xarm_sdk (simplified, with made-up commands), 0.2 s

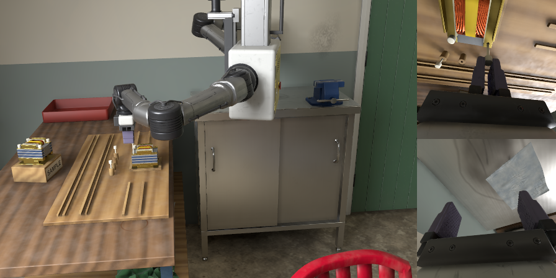R 48 -623 283, 0 0 -100, 0 100 0, 94. L 436 332 134, 2 0 -100, -29 96 0, 10. Base. Camera -195 1794 703, 20 -92 -35, -98 -21 -2
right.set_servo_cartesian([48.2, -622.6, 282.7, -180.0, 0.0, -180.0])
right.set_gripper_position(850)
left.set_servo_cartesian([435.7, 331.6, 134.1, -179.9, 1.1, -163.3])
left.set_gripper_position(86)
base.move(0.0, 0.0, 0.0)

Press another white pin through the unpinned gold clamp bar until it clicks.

right.set_servo_cartesian([48.1, -622.6, 282.7, -180.0, 0.0, -180.0])
left.set_servo_cartesian([435.7, 331.6, 128.1, -179.8, 1.1, -163.3])
left.set_gripper_position(0)
base.move(0.1, 0.0, 0.0)
